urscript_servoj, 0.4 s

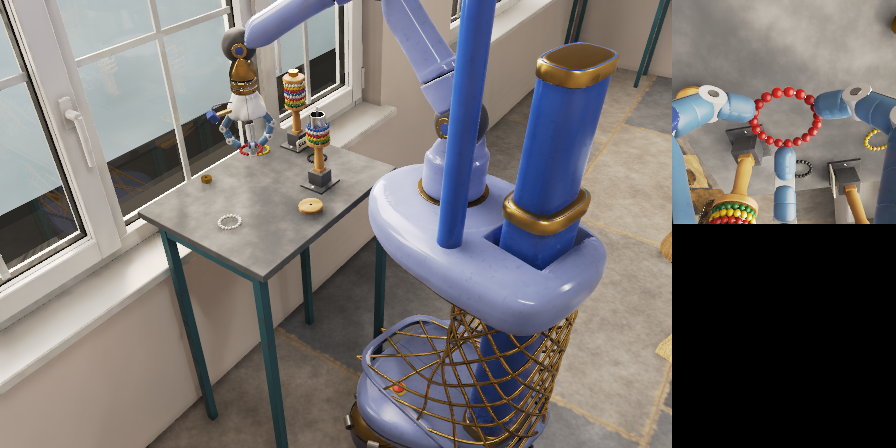R joints -3 35 46 96 -29 61 86, 448 284 939, 1 0 -100, 89 -46 1, 49, tips 0 -32 134, 29 16 135, -27 17 135. Torso joints 500. Base. Camera -609 892 1609, 62 -51 -60, -64 -76 -2
servoj([-0.0592, 0.6187, 0.8016, 1.6717, -0.5021, 1.0627, 1.4978])
rq_move(168)
set_thumb([0.000, -0.032, 0.134])
set_index([0.029, 0.016, 0.135])
set_middle([-0.027, 0.017, 0.135])
set_torso([0.500])
set_base([0.000, 0.000, 0.0000])

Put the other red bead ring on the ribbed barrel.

servoj([0.0588, 0.5163, 0.8650, 1.7280, -0.4291, 1.1023, 1.3541])
rq_move(194)
set_thumb([0.000, -0.014, 0.124])
set_index([0.002, 0.003, 0.118])
set_middle([-0.004, 0.002, 0.120])
